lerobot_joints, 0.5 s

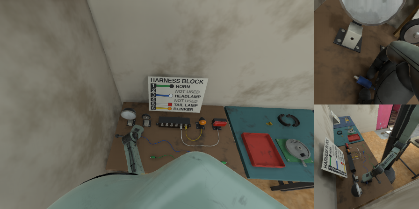R joints 31 2 80 -24 -51 51, 491 -301 -2, 10 3 -99, 34 -94 0, 12, tips 22 34 129, 24 78 131, 8 52 89, -13 48 79. Torso joints 840. Base. Head -51 52. Camera 77 -59 973, 39 -48 -79, -78 -63 0
{"j1.pos": 31.2, "j2.pos": 2.0, "j3.pos": 79.9, "j4.pos": -23.8, "j5.pos": -51.1, "j6.pos": 50.9, "grip.pos": 11, "thumb_x.pos": 22.4, "thumb_y.pos": 33.7, "thumb_z.pos": 128.7, "index_x.pos": 23.6, "index_y.pos": 78.2, "index_z.pos": 130.5, "middle_x.pos": 7.8, "middle_y.pos": 52.2, "middle_z.pos": 89.3, "ring_x.pos": -13.2, "ring_y.pos": 48.1, "ring_z.pos": 79.5, "t1.pos": 839.5, "forward.pos": 0.0, "left.pos": 0.0, "turn_left.pos": 0.0, "pan.pos": -51.1, "tilt.pos": 51.9}

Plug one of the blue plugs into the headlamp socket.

{"j1.pos": 31.2, "j2.pos": 2.0, "j3.pos": 80.0, "j4.pos": -23.8, "j5.pos": -51.3, "j6.pos": 50.8, "grip.pos": 3, "thumb_x.pos": 22.5, "thumb_y.pos": 38.9, "thumb_z.pos": 128.8, "index_x.pos": 24.4, "index_y.pos": 68.6, "index_z.pos": 130.6, "middle_x.pos": 7.8, "middle_y.pos": 52.3, "middle_z.pos": 89.2, "ring_x.pos": -13.2, "ring_y.pos": 48.2, "ring_z.pos": 79.9, "t1.pos": 839.5, "forward.pos": 0.2, "left.pos": 0.0, "turn_left.pos": 0.0, "pan.pos": -51.0, "tilt.pos": 51.9}
